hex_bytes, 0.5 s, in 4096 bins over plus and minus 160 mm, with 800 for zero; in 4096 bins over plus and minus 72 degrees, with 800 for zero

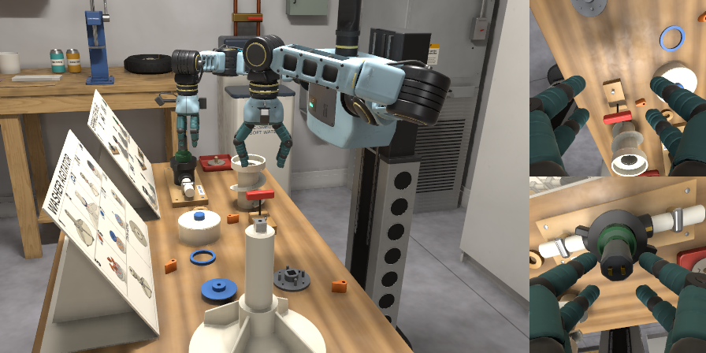R -212 414 1337, -1 100 0, -5 0 100, 38, tips 19 -27 131, 19 27 131, -19 27 131, -19 -27 131. L 3 339 967, 0 100 1, -100 0 -2, 59, tips 19 38 131, 19 -38 131, -19 -38 131, -19 38 131. Base. Camera 568, 1 37 93, 100 -2 0

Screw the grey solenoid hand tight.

82D89D80A8028063DBA9E800800800800800800800800800800800800800800800800800800777800800800800800800800800800800800800800800800
